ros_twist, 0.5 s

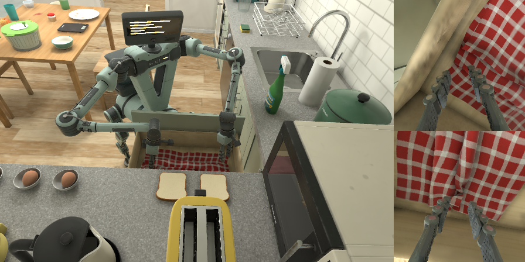R 426 -304 724, -7 -8 -99, 70 -71 0, 36. L 643 -4 726, 14 0 -99, 0 -100 0, 36. Camera 1059 -709 1686, -47 53 -70, 70 71 6

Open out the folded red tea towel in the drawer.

right_twist: {linear: {x: 0.000, y: 0.000, z: 0.001}, angular: {x: 0.00, y: 0.00, z: 0.00}}
right_gripper: {position: 0.036}
left_twist: {linear: {x: 0.003, y: -0.010, z: -0.012}, angular: {x: 0.02, y: 0.02, z: -0.69}}
left_gripper: {position: 0.036}
